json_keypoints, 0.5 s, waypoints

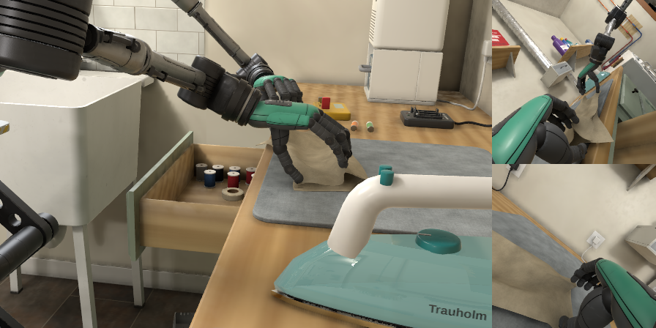R 609 94 213, 47 3 -88, 88 5 47, 58, tips 13 10 124, 21 83 126, 4 83 125, -12 84 122, -27 86 109. L 517 374 211, 31 -58 -75, -30 69 -66, 34, tips 15 -22 124, 21 -71 125, 4 -71 125, -12 -70 121, -28 -71 109. Camera 607 -720 471, -13 94 -31, 99 15 3
{"right": {"points": [553.1, 90.5, 319.1, 574.7, 92.1, 194.8, 643.2, 96.3, 231.0], "thumb": [13.4, 10.4, 124.0], "index": [20.9, 83.0, 125.7], "middle": [4.1, 82.8, 125.3], "ring": [-12.4, 83.6, 122.0], "little": [-27.4, 85.7, 109.0]}, "left": {"points": [479.4, 444.3, 300.8, 509.1, 392.7, 193.3, 525.3, 355.9, 228.8], "thumb": [15.3, -22.2, 124.5], "index": [21.2, -71.2, 125.5], "middle": [4.1, -70.6, 125.3], "ring": [-12.3, -70.4, 121.2], "little": [-27.5, -71.5, 109.0]}}

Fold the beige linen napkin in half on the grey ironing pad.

{"right": {"points": [544.4, 76.2, 364.0, 565.7, 77.5, 239.6, 634.9, 81.9, 276.1], "thumb": [14.2, 10.0, 124.7], "index": [20.9, 82.7, 125.4], "ring": [-12.4, 83.3, 122.0], "little": [-27.8, 85.1, 108.8]}, "left": {"points": [465.0, 477.3, 317.6, 495.7, 426.0, 210.3, 511.6, 390.5, 244.3], "thumb": [15.5, -23.3, 124.0], "index": [21.3, -70.6, 125.6], "middle": [4.1, -69.6, 125.3], "ring": [-12.2, -70.8, 121.2], "little": [-27.4, -72.2, 108.9]}}
